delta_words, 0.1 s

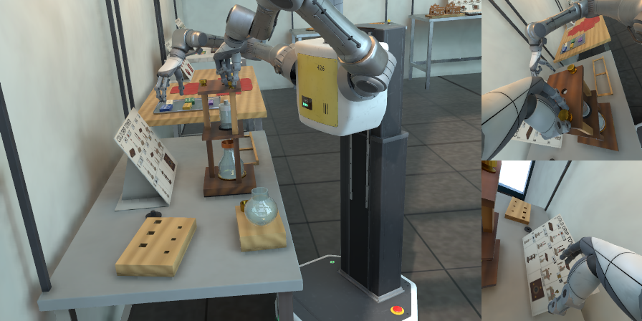R -299 411 1871, 0 100 0, -64 0 -77, 89, tips 10 -1 133, 26 104 135, 7 104 135, -11 44 71. L -57 324 1615, 0 100 -1, 56 -1 -83, 17, tips 15 -32 134, 26 -66 136, 7 -65 135, -11 -45 62. Base. Camera 727, -3 35 94, 100 7 0

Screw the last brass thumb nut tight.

R left 1 tipaway 0 open 1t500500500i500500500m500500500r500500500 L left 1 down 2 tipaway 1 cw 24 close 15t501487496i498508497m500506498r500499499 B500500500
